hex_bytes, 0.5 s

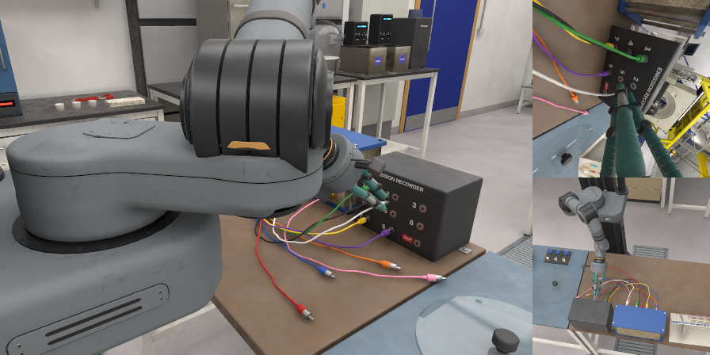R 237 352 745, 66 64 39, -17 -38 91, 16. Base. Camera 473, 0 37 93, 100 0 0

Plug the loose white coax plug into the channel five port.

8D77949687D38167BDFF0800800800
